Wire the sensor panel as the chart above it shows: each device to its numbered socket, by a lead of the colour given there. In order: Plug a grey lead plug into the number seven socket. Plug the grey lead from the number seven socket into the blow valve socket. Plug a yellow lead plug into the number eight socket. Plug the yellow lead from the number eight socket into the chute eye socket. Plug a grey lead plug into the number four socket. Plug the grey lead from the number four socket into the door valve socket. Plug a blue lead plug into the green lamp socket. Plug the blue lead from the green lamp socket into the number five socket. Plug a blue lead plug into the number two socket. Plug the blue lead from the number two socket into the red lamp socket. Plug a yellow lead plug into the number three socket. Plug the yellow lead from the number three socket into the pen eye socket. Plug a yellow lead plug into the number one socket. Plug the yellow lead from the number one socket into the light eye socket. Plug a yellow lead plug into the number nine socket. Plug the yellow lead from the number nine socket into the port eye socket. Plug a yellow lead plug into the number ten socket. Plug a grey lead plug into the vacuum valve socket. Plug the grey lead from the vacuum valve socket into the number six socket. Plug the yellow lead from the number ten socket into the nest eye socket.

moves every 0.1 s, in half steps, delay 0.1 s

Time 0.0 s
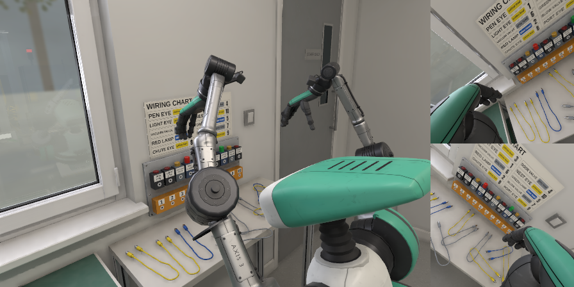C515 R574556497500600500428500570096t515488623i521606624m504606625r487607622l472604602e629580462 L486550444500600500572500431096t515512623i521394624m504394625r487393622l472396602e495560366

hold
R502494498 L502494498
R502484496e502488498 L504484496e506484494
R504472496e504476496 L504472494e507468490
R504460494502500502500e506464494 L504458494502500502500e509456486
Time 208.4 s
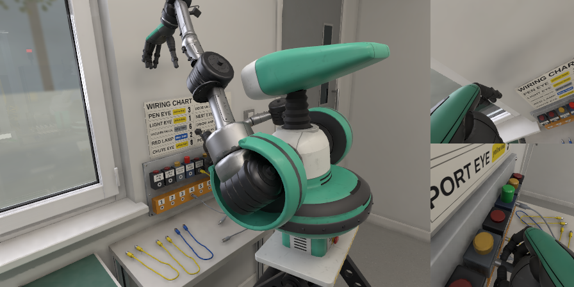C515 R487619557460588525574515566001t516534607i518556609m507545562r490543556l478542551e567548532 L454496495497600502579503439096t515512623i521394624m504394625r487393622l472396602e496506421

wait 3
R502498498t504521486i505479484
Rt503517490i504483488m500501500r500500499l500500499
R504498496t502516491i503484489
Rt503518489i504482487
Rt503520487i505480485l501500500
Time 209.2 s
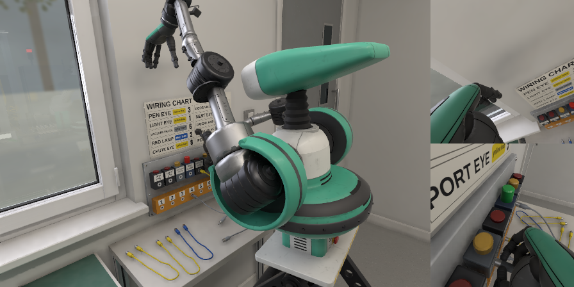C515 R487619557460588525574515566002t516534607i518556609m507546562r490543555l477542550e567548532 L454496496497600502579503439096t515512623i521394624m504394625r487393622l472396602e496506421

R504498496t503522485i504479483m500499500r500500501
Rt504523484i505478482
R506498494
Rt503523485
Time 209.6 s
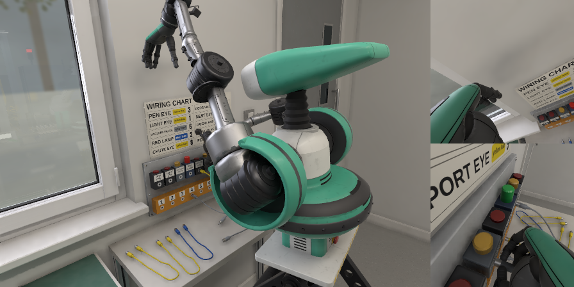C515 R487619557460588525574515566001t516534607i519556609m507545562r490543556l478542550e568548532 L454496496497600502579503439096t515512623i521394624m504394625r487393622l472396602e496506421

hold
hold
R502498498
hold
hold
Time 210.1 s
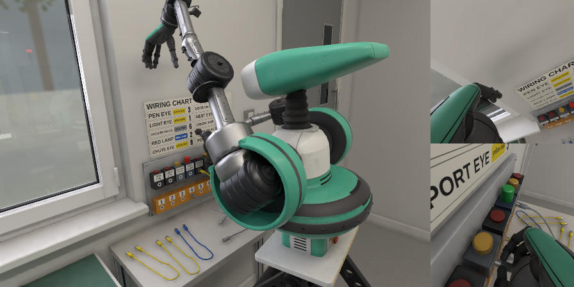C515 R487619557460588525574515566001t516534607i519556609m507545562r490543556l478542550e567548532 L454496496497600502579503439096t515512623i521394624m504394625r487393622l472396602e496506421

hold
R502498500
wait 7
Rt502519488i504481486
Rt501508496i502492496
Rt500499500i500501500
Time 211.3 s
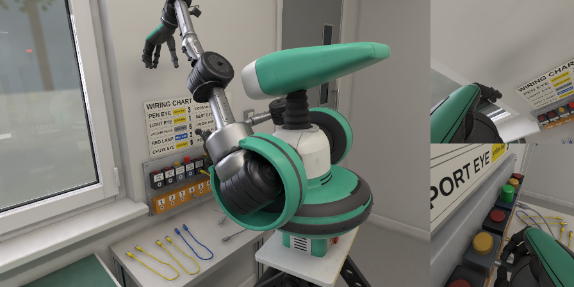C515 R487619557460588525574515566001t516534607i518556609m507545562r490543556l478542550e567548532 L454496495497600502579503439096t515512623i521394624m504394625r487393622l472396602e496506421

hold
R500500500t500498500i499502500
Rt500497500i499502500
Rt500495499i499506499m500500501r500499501l500499501
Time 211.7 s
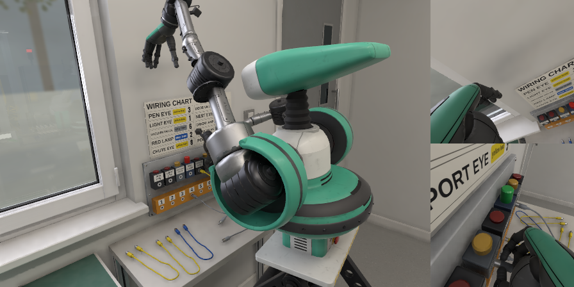C515 R487619557460588525574515566004t516533607i518558610m507545562r490543556l478542550e568548532 L454496495497600502579503439096t515512623i521394624m504394625r487393622l472396602e496506421

Rt501493500i499508499m500499506r500498503l500498503
Rt501497500i499506499m500500507r500497505l501498506
Rt502500500i500502499m500500507r500498506l500499504
Rt501502500m500500506
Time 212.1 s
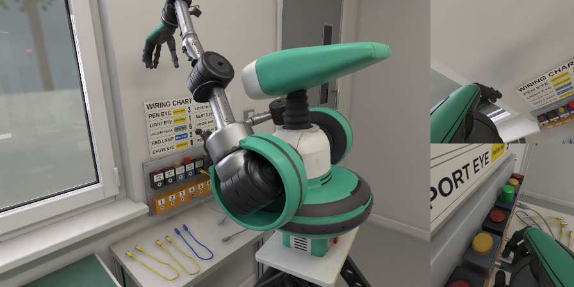C515 R487619557460588525574515566013t516526607i517565609m507544567r490541559l478540553e567548532 L454496495497600502579503439096t515512623i521394624m504394625r487393622l472396602e496506421

Rt501502500m500499505l501498503
Rr500500502
Rr500500502l501499503
Rr500500502
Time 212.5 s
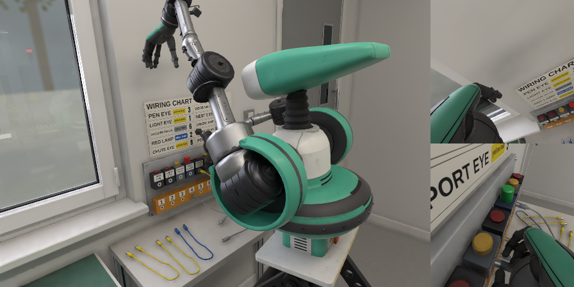C515 R487619557460588525574515566011t517529607i518565608m507543574r490540564l479538558e567548532 L454496495497600502579503439096t515512623i521394624m504394625r487393622l472396602e496506421

R500498498t500499500i500501500r500500502
R504490496
R508480492l500500501
R511470489
R513464487500502500500
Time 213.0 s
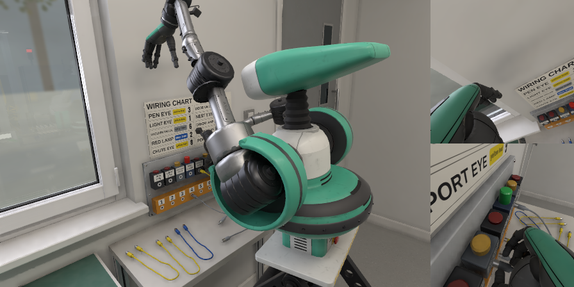C515 R488617556460588525574515566012t517528607i518566608m507543574r490540566l479539559e569547532 L454496495497600502579503439096t515512623i521394624m504394625r487393622l472396602e496506421

R519462483502506498500
R527464480504512498500
R545466479506520498500
R563464480508526498500
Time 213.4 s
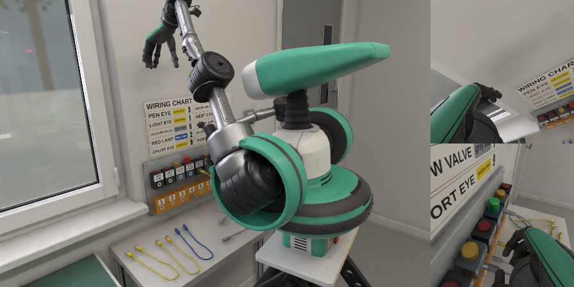C515 R492609553461588528577513563012t517528607i518566608m507543574r490540566l479539560e572544532 L454496495497600502579503439096t515512623i521394624m504394625r487393622l472396602e496506421

R573468484510528499500
R575476486510530499500
R567486490508530498500
R554492493506530496500e512496499
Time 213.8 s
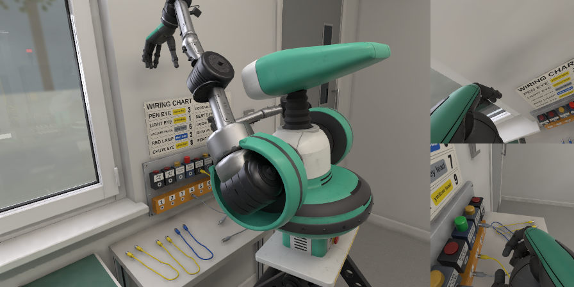C515 R507603549469586541588509547012t517528607i518566608m507543574r490540566l479539560e579543532 L454496495497600502579503439096t515512623i521394624m504394625r487393622l472396602e496506421

R542498494504530496500e502488498
R536500496500530498500e498484496
R534500498498532498500e500490498
R536500498498532498500
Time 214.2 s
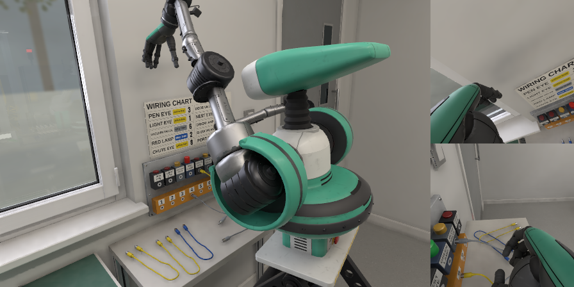C515 R518602548480585549596507527012t517528607i518566608m507543574r490540566l479539560e581541532 L454496495497600502579503439096t515512623i521394624m504394625r487393622l472396602e496506421

R536502498500530498500e502498500
R534502498500530498500e502488498
R534500498500530498500e500484496
R532500500498530498500e502486496 Le496498498
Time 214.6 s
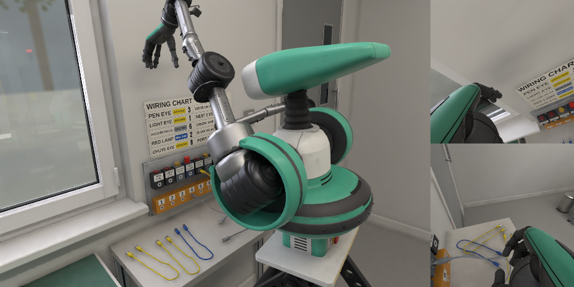C515 R526602548492585552600506505012t517528607i518566608m507543574r490540566l479539560e582540532 L454496495497600502579503439096t515512623i521394624m504394625r487393622l472396602e497506422

R532502500498530498500e502488496
R532504498500532498500e502490496
R530502498500532498500e504492498
R530502500498530498500e504494498
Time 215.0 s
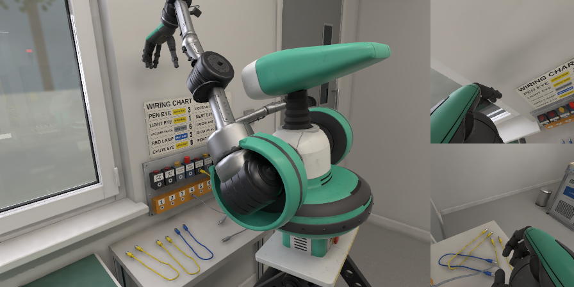C515 R534603548505585552598505482012t517528607i518566608m507543574r490540566l479539560e583537531 L454496495497600502579503439096t515512623i521394624m504394625r487393622l472396602e496506421

R528502502498530498500e506494498
R528504502500530498500e506498498
R526504501500530498500e506500500
R524504501500530500500e506500500
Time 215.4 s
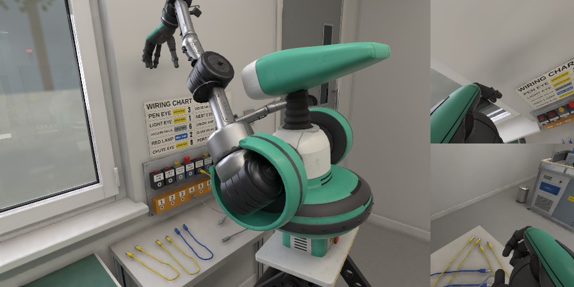C515 R540603548518585549592503460012t517528607i518566608m507543574r490540566l479539560e584536531 L454496495497600502579503439096t515512623i521394624m504394625r487393622l472396602e496506421

R522506503498530500500e506502500
R522506503498530498500e506504500
R522504505500530498500e504504500
R520504505500530498500e506502500
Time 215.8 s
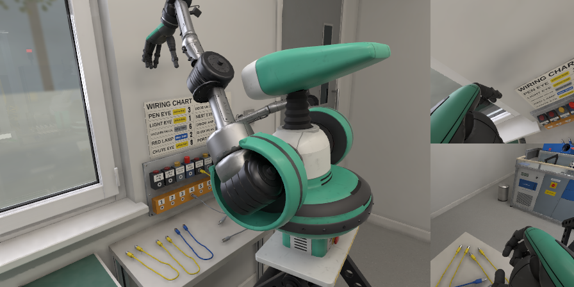C515 R546605548529585543580502441012t517528607i518566608m507543574r490540566l479539560e586537531 L454496495497600502579503439096t515512623i521394624m504394625r487393622l472396602e496506421

R518504505500530498500
R518504503498530498500
R516504505498530500500
R514506507500528500500
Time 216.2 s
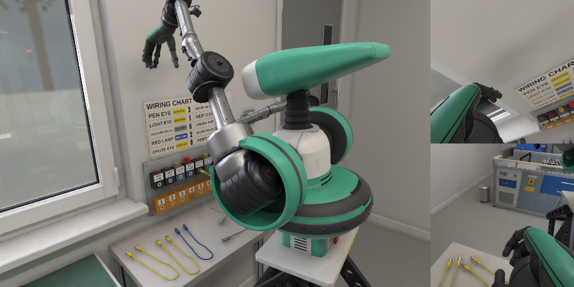C515 R550605549539585535565501424012t517528607i518566608m507543574r490540566l479539560e587538531 L454496495497600502579503439096t515512623i521394624m504394625r487393622l472396602e496506421

R512506509500528498500
R512506509500530498500
R510506509500530498500
R510506509500530500500
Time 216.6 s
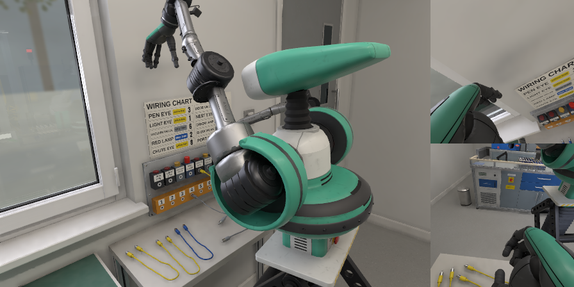C515 R553607550547585525547500412012t517528607i518566608m507543574r490540566l479539560e588540532 L454496495497600502579503439096t515512623i521394624m504394625r487393622l472396602e496506421

R508506508500530500500
R508508508500530500500
R506508508500530500500
R508510508500530500500
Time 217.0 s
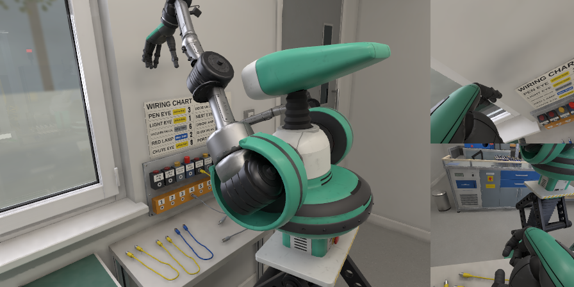C515 R555608552552584514526500403012t517528607i518566608m507543574r490540566l479539560e588542532 L454496495497600502579503439096t515512623i521394624m504394625r487393622l472396602e496506421

R507510510500528500500e510520503
R507510510500528500500e514526503
R509512511500530500500
R509512511502530500500
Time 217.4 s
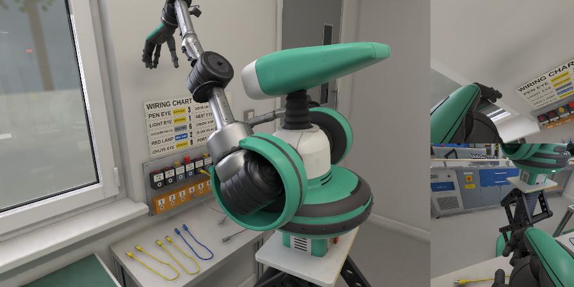C515 R557611553554584502504500400012t517528607i518566608m507543574r490540566l479539560e590546533 L454496495497600502579503439096t515512623i521394624m504394625r487393622l472396602e496506421

R508512508502530500500
R508510508500530500500e514520501
R508512508500530500500
R507516510500530500500
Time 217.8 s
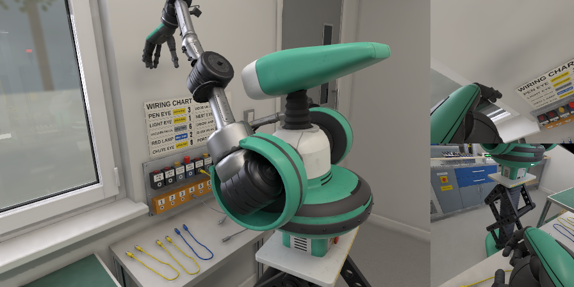C515 R558613555553584490481500402012t517528607i518566608m507543574r490540566l479539560e592550533 L454496495497600502579503439096t515512623i521394624m504394625r487393622l472396602e496506421

R505516510500530500500
R508516508500530500500
R508518508502530502500
R506520508502528500500
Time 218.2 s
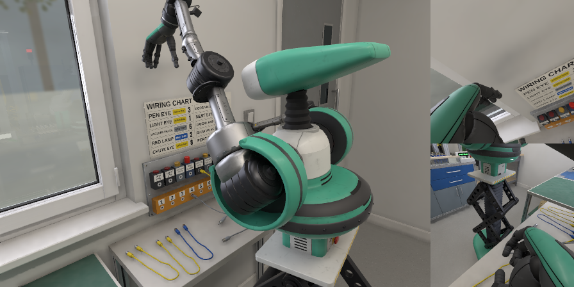C515 R559617557549584478459500409012t517528607i518566608m507543574r490540566l479539560e594553533 L454496495497600502579503439096t515512623i521394624m504394625r487393622l472396602e496506421

R506518508500530500500
R506520506500530500500e520518497
R506520506500530500500
R506520504500528500500
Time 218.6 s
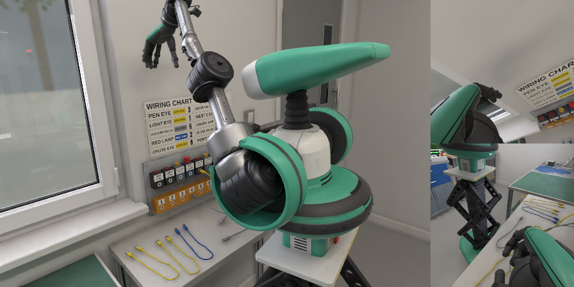C515 R560621558543584468440500420012t517528607i518566608m507543574r490540566l479539560e597556532 L454496495497600502579503439096t515512623i521394624m504394625r487393622l472396602e496506421

R504512502502518502500
hold
R500500500
R500500500500500500500
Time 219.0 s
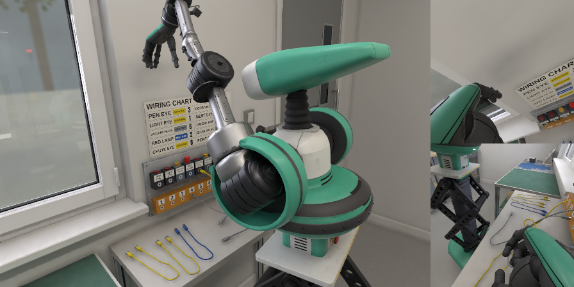C515 R561624558538585463430501429012t517528607i518566608m507543574r490540566l479539560e600557532 L455496495497600502579503439096t515512623i521394624m504394625r487393622l472396602e496506421

R500500500500502500500
R502508502500512500500
R504518504500522500500
R506526504500528500500
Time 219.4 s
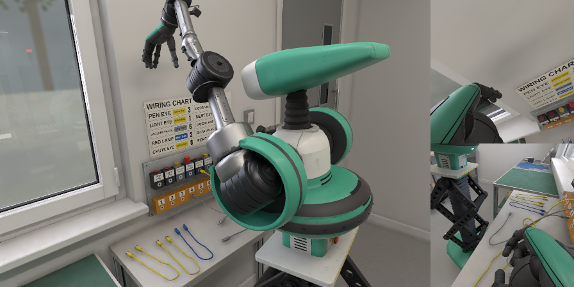C515 R561625559537585461427501432012t517528607i518566608m507543574r490540566l479539560e601558532 L454496495497600502579503439096t515512623i521394624m504394625r487393622l472396602e496506421

R506526504500530500500
R506526504500530500500
R504528504500530500500
R502530502500530500500
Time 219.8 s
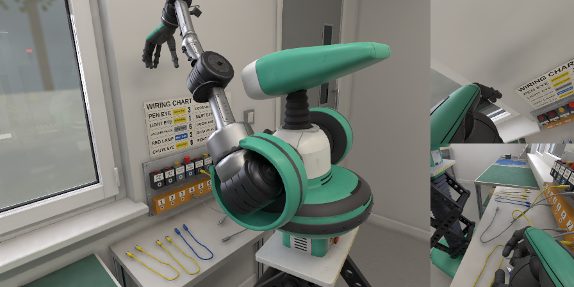C515 R562630559528584454414501449012t517528607i518566608m507543574r490540566l479539560e605560530 L454496495497600502579503439096t515512623i521394624m504394625r487393622l472396602e496506421

R500532500502530500500
R502538502502532500500
R500546504500532500500
R500556504500530502500
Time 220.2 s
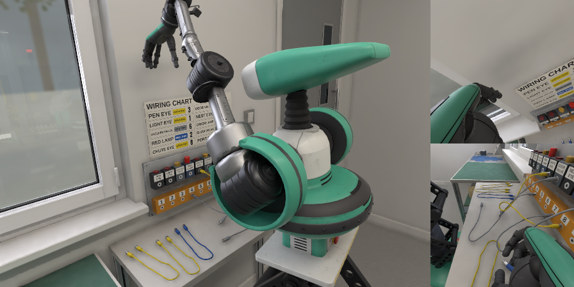C515 R561638560517584449405501470012t517528607i518566608m507543574r490540566l479539560e609561529 L454496495497600502579503439096t515512623i521394624m504394625r487393622l472396602e496506421

R500562504502528502500
R502560504502528500500
R502556502502524500500
R500550498502514500500
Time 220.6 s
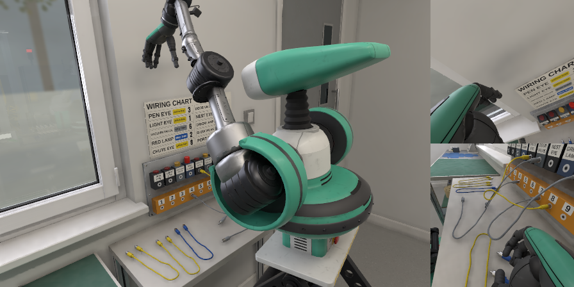C515 R561651561506584447400501491012t517528607i518566608m507543574r490540566l479539560e609565529 L454496495497600502579503439096t515512623i521394624m504394625r487393622l472396602e496506421

R498542492502506500500
R499532490
R501522490
R500512492500500500500
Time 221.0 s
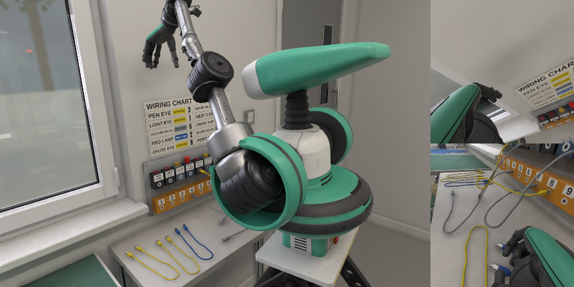C515 R561660559502585447400501498012t517528607i518566608m507543574r490540566l479539560e607568529 L454496495497600502579503439096t515512623i521394624m504394625r487393622l472396602e496506421

hold
hold
hold
hold
R498500502
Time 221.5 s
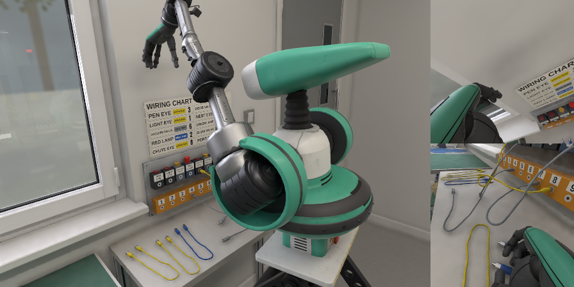C515 R561662558502585447400501498012t517528607i518566608m507543574r490540566l479539560e607568529 L454496495497600502579503439096t515512623i521394624m504394625r487393622l472396602e496506421

R498502504
R498504504
R498504506
R498506506
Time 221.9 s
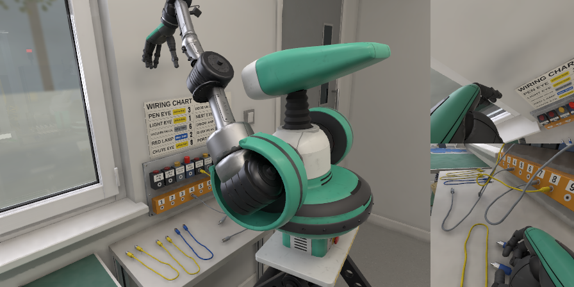C515 R560662559502585447400501498012t517528607i518566608m507543574r490540566l479539560e606569529 L454496495497600502579503439096t515512623i521394624m504394625r487393622l472396602e496506421

R498506506
R498508506
R498508504
R498510504
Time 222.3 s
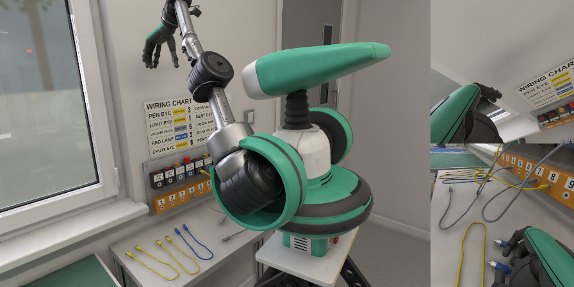C515 R560664561502585447400501498012t517528607i518566608m507543574r490540566l479539560e603571530 L454496495497600502579503439096t515512623i521394624m504394625r487393622l472396602e496506421

R500510502
R502510500
R500510500
R500510500
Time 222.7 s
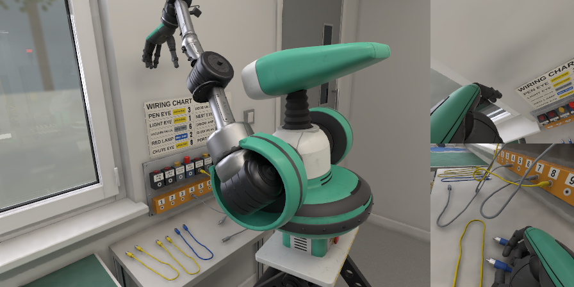C515 R560666561502585447400501498012t517528607i518566608m507543574r490540566l479539560e601573530 L454496495497600502579503439096t515512623i521394624m504394625r487393622l472396602e496506421

R500510498
R500510500500500502500
R500510500
R500508500
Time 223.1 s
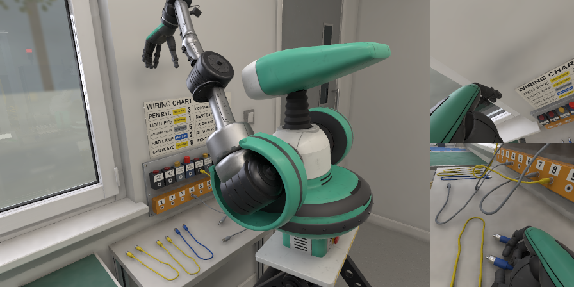C515 R560669561501584447400500498012t517528607i518566608m507543574r490540566l479539560e599575530 L454496495497600502579503439096t515512623i521394624m504394625r487393622l472396602e496506421

R500506500
hold
R500498500
hold
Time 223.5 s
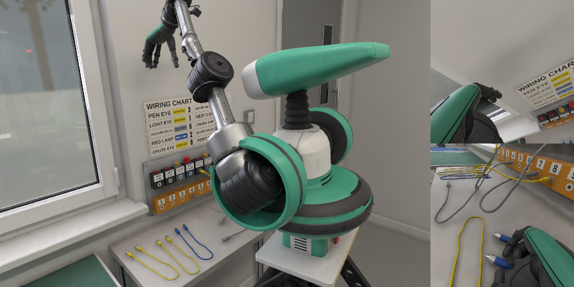C515 R560669561501585447400500498012t518528606i518566608m507543574r490540566l479539560e598576530 L454496495497600502579503439096t515512623i521394624m504394625r487393622l472396602e496506421

hold
hold
hold
hold
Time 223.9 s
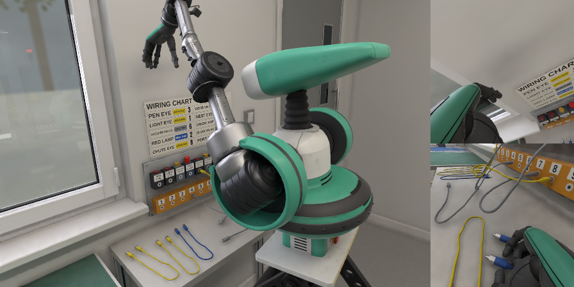C515 R560669561501585447400500498012t518528607i518566608m507543574r490540566l479539560e599576530 L454496495497600502579503439096t515512623i521394624m504394625r487393622l472396602e496506421

hold
Rt500504500i500497500
R500500498t500505500i500495500
hold
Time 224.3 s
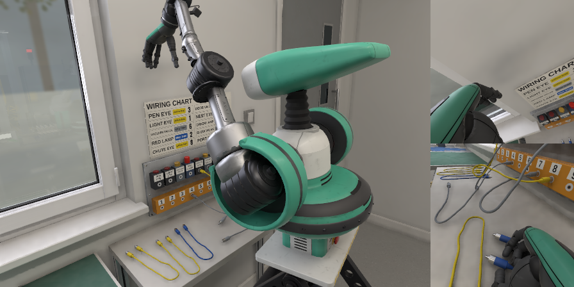C515 R560669561501585447400500498009t518530607i518565608m507543574r490540566l479539560e599576530 L454496495497600502579503439096t515512623i521394624m504394625r487393622l472396602e496506421

Ri501495500
Ri501495500
Rt500501500i501495500
Rt500499499i500499499
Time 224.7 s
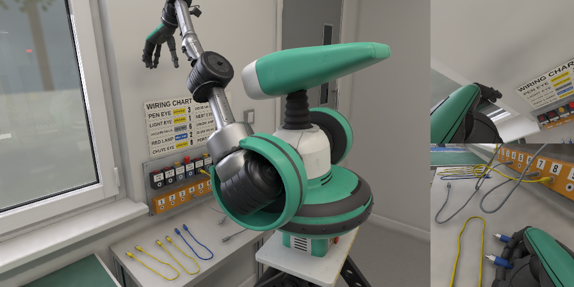C515 R560669561501585447400500498004t518533607i518559608m507543574r490540566l479539560e599576530 L454496495497600502579503439096t515512623i521394624m504394625r487393622l472396602e496506421

Rt500503498i500496498m500500499r500500499l500501499
Rt501506497i501494497m500500497r500500497l501500497
Ri501493497
Rt500506498m500500497r500500497l501500497
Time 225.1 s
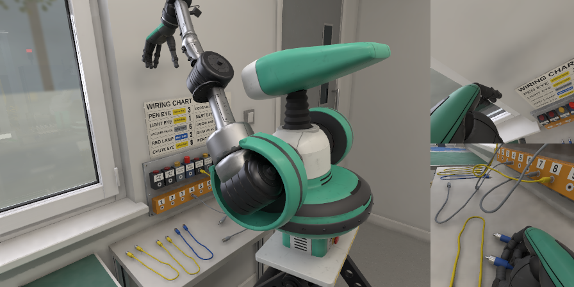C515 R560669561501585447400500498002t518533606i519558608m507543572r490540564l479539558e599576530 L454496495497600502579503439096t515512623i521394624m504394625r487393622l472396602e496506421

Rm500500497r500500497l500500497
Ri501494497m500500497r500500497
Rm500500497r500500497l500500498
Rt501506497m500500497r500500497l500501498
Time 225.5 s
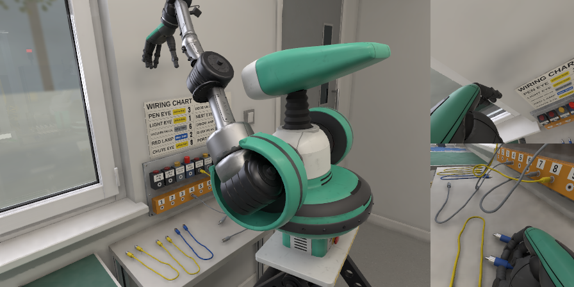C515 R560669561501585447400500498002t517534606i518557608m507543568r490540561l479539555e599576530 L454496495497600502579503439096t515512623i521394624m504394625r487393622l472396602e496506421

R500494500t501509496i502491496m500500497
R500486500t501512494i502488494m500500497r500501498l500501498
R500476498i502488493m500501498
R498470494500498500500t502513494i503487493m500501498l500501499
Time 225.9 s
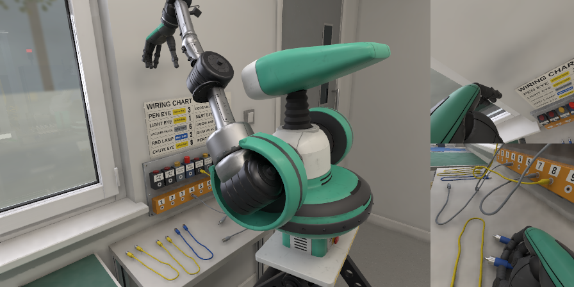C515 R560667561501585447400500498001t517534606i518557608m507544565r491540558l479540552e600574530 L454496495497600502579503439096t515512623i521394624m504394625r487393622l472396602e496506421

R497468480500496500500r499501499l500501499
R490470459500494500500
R485472441500490500500t501510496i502491495m500501499r499501499l500501499
R482474433500484500500t501508496i502492495r500501499
